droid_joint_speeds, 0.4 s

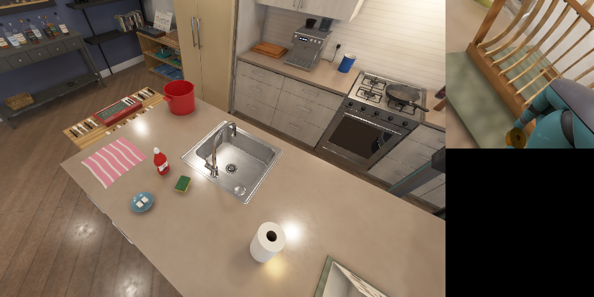R joints 4 92 290 19 -55 -30, 928 4 1007, 6 2 -100, 94 34 6, 6, tips 14 28 122, 16 64 122, 7 33 74, -8 29 67, -17 31 60. Torso joints 680. Base. Camera 1402 -955 1932, -52 -38 -76, -61 79 2

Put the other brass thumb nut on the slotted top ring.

[0.01, 0.05, -0.042, 0.00, -0.05, 0.01, 1.00, 0.000, 0.000, 0.000, 0.000, 0.000, 0.000, 0.000, 0.000, 0.000, 0.000, 0.000, 0.000, 0.000, 0.000, 0.000, 0.000, 0.000, 0.000, 0.000]
